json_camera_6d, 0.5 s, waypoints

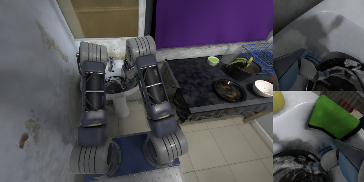R -83 -83 925, -61 31 73, 79 25 55, 35, tips 13 16 104, 18 63 105, 4 64 105, -10 65 102. L -310 -57 907, 53 18 83, 80 -43 -42, 36, tips 13 -15 104, 17 -64 106, 4 -64 105, -10 -64 102. Camera 1462, 0 -59 -81
{"right": {"position": [-0.083, -0.083, 0.925], "rotation": [0.016, -0.917, 0.400, 0.793, 0.255, 0.553], "gripper": 0.035, "thumb": [0.013, 0.016, 0.104], "index": [0.018, 0.063, 0.105], "middle": [0.004, 0.064, 0.105], "ring": [-0.010, 0.065, 0.102]}, "left": {"position": [-0.310, -0.057, 0.907], "rotation": [-0.285, -0.884, 0.371, 0.797, -0.434, -0.420], "gripper": 0.036, "thumb": [0.013, -0.015, 0.104], "index": [0.017, -0.064, 0.106], "middle": [0.004, -0.064, 0.105], "ring": [-0.010, -0.064, 0.102]}}

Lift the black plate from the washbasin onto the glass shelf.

{"right": {"position": [-0.091, -0.068, 0.943], "rotation": [0.015, -0.917, 0.398, 0.793, 0.253, 0.554], "gripper": 0.000, "thumb": [0.013, 0.034, 0.102], "index": [0.018, 0.048, 0.104], "middle": [0.004, 0.051, 0.104], "ring": [-0.010, 0.051, 0.102]}, "left": {"position": [-0.301, -0.043, 0.926], "rotation": [-0.286, -0.884, 0.370, 0.797, -0.434, -0.420], "gripper": 0.012, "thumb": [0.013, -0.027, 0.104], "index": [0.017, -0.050, 0.105], "middle": [0.004, -0.052, 0.105], "ring": [-0.010, -0.052, 0.102]}}
